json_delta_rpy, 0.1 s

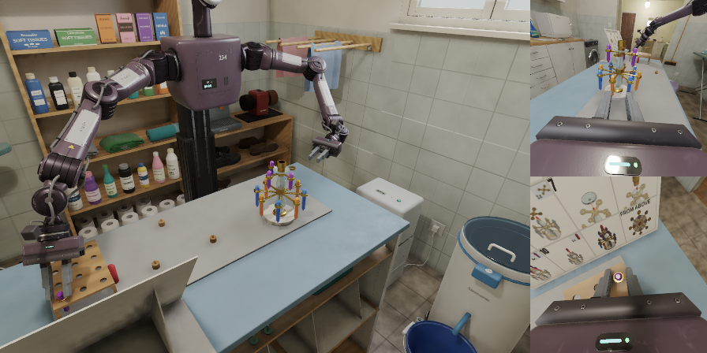R 610 -715 930, 52 -23 -82, -40 -92 0, 25. L 536 188 976, 25 -95 -17, -97 -25 0, 25. Base. Camera 1290 -660 1521, -68 54 -49, 62 79 1

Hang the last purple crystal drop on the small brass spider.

{"right": {"position": {"x": -0.2, "y": -0.3, "z": -0.4}}}
